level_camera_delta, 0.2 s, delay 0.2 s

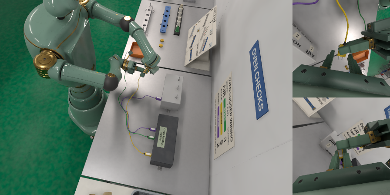R 37 997 783, 96 15 -25, 4 -91 -41, 12. L 53 984 793, -4 91 41, -69 -32 65, 42. Base. Camera 1143, 3 86 51, 100 -4 0

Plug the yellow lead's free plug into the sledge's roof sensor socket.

R496501494504502501488 L500474499498497499500
